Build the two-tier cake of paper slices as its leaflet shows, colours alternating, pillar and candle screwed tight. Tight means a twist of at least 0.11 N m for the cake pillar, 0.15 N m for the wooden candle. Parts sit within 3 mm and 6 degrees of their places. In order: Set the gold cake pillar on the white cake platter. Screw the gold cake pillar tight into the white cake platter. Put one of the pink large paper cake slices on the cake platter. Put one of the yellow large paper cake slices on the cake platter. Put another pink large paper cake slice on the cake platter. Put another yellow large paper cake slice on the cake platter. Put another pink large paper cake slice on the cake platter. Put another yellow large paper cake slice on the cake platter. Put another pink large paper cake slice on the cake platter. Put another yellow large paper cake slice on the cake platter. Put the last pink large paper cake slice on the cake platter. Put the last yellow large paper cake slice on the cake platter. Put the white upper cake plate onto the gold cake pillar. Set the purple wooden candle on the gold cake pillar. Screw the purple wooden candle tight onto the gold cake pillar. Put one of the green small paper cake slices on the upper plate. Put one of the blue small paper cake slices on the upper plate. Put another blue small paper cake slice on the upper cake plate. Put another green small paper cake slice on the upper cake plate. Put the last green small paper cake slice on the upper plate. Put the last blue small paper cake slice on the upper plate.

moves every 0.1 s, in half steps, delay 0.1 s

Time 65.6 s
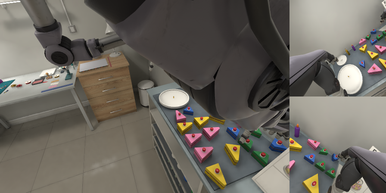C536 R590614327500600500595500530096t515488623i526605624m505606625r484606622l460602603e518515277 L515580418500600500405500470096t515512623i526395624m505394625r484394622l460398603e417536380

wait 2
Rr501490501l500498501
Rr504458494l505476507
Rr505437467l511447495
Rr504448447l512439467
Rr501477457l507461453
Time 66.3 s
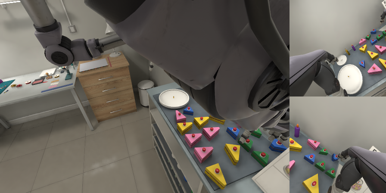C536 R590614327500600500595500530096t515488623i526605624m505606625r488563614l466575610e518515277 L515580418500600500405500470096t515512623i526395624m505394625r484394622l460398603e417536380

Rr500496479l502489465
Rr500499493l499502485
Rr500500495l500501494
R496500507502500499500t500503501i500497501m500496500r500501496 L491502495499500502500
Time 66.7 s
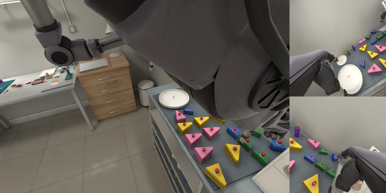C536 R590614327500600500595500530096t515488623i526605624m505606625r489539570l473538563e518515277 L515580418500600500405500470096t515512623i526395624m505394625r484394622l460398603e417536380

R488502520506500493500t500507501i499493501m500493500 L478506488499500504500
R477502525510500486500t500510501i499490501m500490500 L459512476498502506500
R467496522512502478500t500511501i499490500m500489500 L440516463497504510500
R460488503514506473500t500510500i499490500m500489500 L426520454499504512500
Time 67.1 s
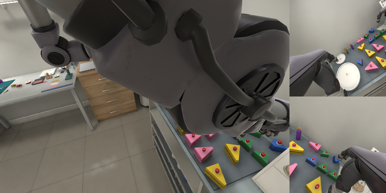C536 R588614331505600504595494530089t515495624i525598626m505599625r489540566l473537560e511521277 L510581415498600499404497471096t515512623i526395624m505394625r484394622l460398603e413536379

R458474480512508470500t500511500i499490500m500489500 L421518455499502512500
R457462459511508470500t500511500i499489500m500489500 L415516454496502513500
R461456454509508474500t500511500i499490500m500489500 L413510453496504515500
R470460460505508481500t500511500i499490500m500489500 L415504454496504515500
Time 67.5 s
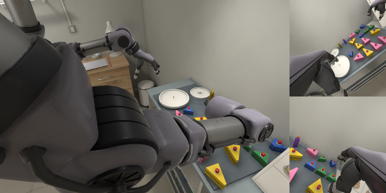C536 R579608328525596512593472524062t515508625i524585626m505585625r489540566l473537560e485535271 L493585405488599498404488473096t515512623i526395624m505394625r484394622l460398603e399534372

R479470471502506486500t500510500i499490500m500489500 L417500456496502513500
R486480482501502490500t500509500i499495500m500495500 L416494460498502514500
R491490489502502494500t500502500i500495500m500495500 L416492460498502514500
R496494493t500503500 L425490463496500513500
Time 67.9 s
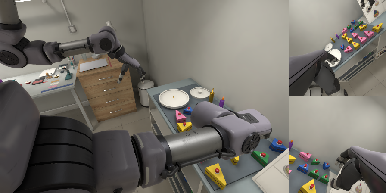C536 R574601322537592514590461519038t515520625i523573626m505573625r489540566l473537560e471538266 L473585396478597496406478475096t515512623i526395624m505394625r484394622l460398603e385528366

R497494497501500498500t500503499i500496499m500497499r500500499 L434488469497500512500
R497496497t500510498i500494499m500495499r500500497l500500498 L446490477497502510500
Rt500501500i500499500m500499500r500499500l500501500 L461492483498502508500
Ri500502501m500501501r500500501 L475492487498500506500
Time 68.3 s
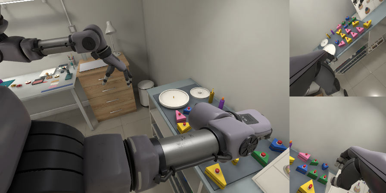C536 R573600320538591514590460518029t515525624i522569625m505569625r489540565l473537559e469539265 L458582388470595495408469476096t515512623i526395624m505394625r484394622l460398603e374521361

Ri500503500l500500501 L484494491
L489498495
R500500500m500501500 L492498498499500502500
L497498497
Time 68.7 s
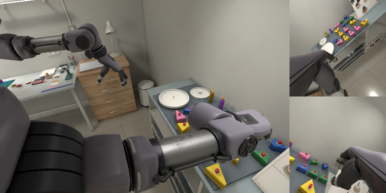C536 R573600320538591514590460518031t515524624i523570625m505570626r489540566l473538560e469539265 L454581386467594494409467477096t515512623i526395624m505394625r484394622l460398603e371518359

hold
hold
hold
R501500498501502498500 L500500500
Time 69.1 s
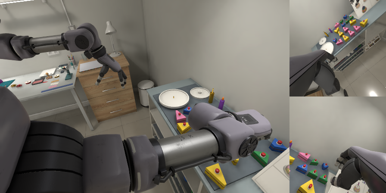C536 R573600320538591514590460518032t515523624i523570625m505570625r489540566l473538560e469539265 L453581386467594494409466477096t515512623i526395624m505394625r484394622l460398603e371518359

R505500489501502496500
R509500474500502494500
R517500455501504488500
R518500443503504482500
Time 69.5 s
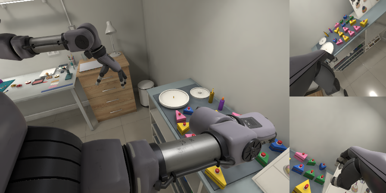C536 R575600316542590514588456517032t515523624i523570625m505570625r489540566l473538560e469539263 L453581386467594494409466477096t515512623i526395624m505394625r484394622l460398603e371518359

R522498429504502478500
R521494423506500479500
R518490420506494477500
R511490416508486477500
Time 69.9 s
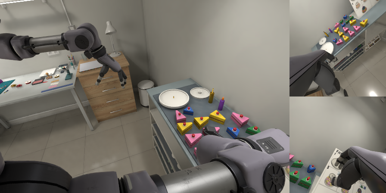C536 R580599301556581517580442514032t515523624i523570625m505570625r489540566l473538560e469540254 L453581386467594494409466477096t515512623i526395624m505394625r484394622l460398603e371518359

R504490418509480484500
R495492422507474490500e498492425
R486494423505468497500e498488427
R476502423504466507500
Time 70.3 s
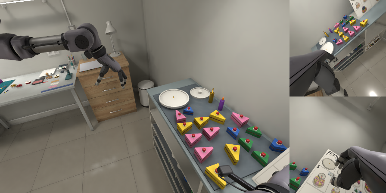C536 R581597284560574532570433524032t515523624i523570625m505570625r489540566l473538560e469539238 L453581386467594494409466477096t515512623i526395624m505394625r484394622l460398603e371518359

R470508421500468516500
R466514422495470524500
R462516421494474529500
R462516419489480532500
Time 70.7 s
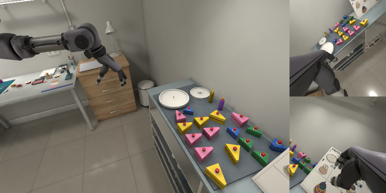C536 R573599267540581543571443542032t515523624i523570625m505570625r489540566l473538560e469535222 L453581386467594494409466477096t515512623i526395624m505394625r484394622l460398603e371518359

R466514422486484534500
R472512430487490532500
R477508440487494525500
R484504454489498518500
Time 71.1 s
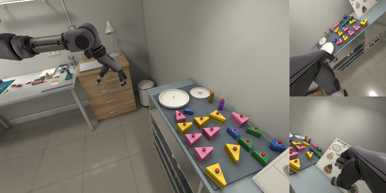C536 R565602250515591538577465554032t515523624i523570625m505570625r489540566l473538560e469530210 L453581386467594494409466477096t515512623i526395624m505394625r484394622l460398603e371518359

R490502470492500512500
R494502484496500507500
hold
hold
